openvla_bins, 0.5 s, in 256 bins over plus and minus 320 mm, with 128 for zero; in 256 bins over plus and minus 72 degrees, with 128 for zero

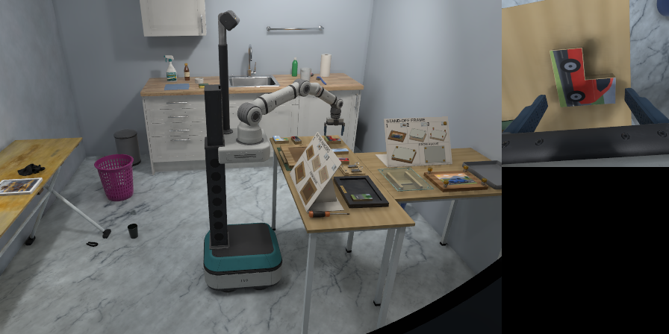R 587 -236 2608, 0 90 44, 100 -2 3, 110. Base. Camera 1802, 0 -90 -44

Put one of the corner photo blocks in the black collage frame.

128 129 129 128 127 128 255 128 128 128
